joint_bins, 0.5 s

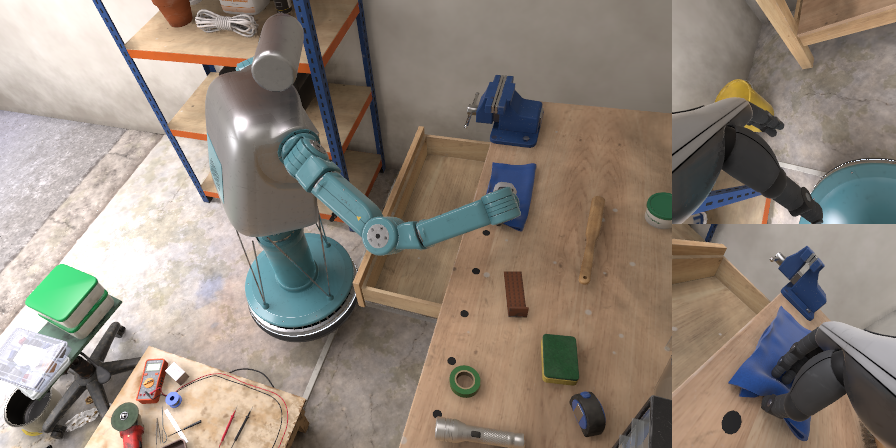R joints 54 70 2 65 97 -97 -59, 511 -559 899, 10 9 -99, 71 69 14, 24, tips 14 21 124, 21 60 126, 4 62 126. L joints 21 6 -79 105 -16 -96 77, 244 -47 536, -29 0 -96, -96 0 29, 96, tips 15 12 123, 21 -106 124, 4 -106 125. Torso joints 138. Camera -52 -1260 1960, 13 64 -76, 90 -39 -17

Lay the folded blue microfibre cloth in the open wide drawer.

129 128 128 128 128 128 128 0 128 133 128 128 120 127 128 121 128 128 128 128 128 128 128 128 255 128 128 128 128 128 128 128 128 128 128
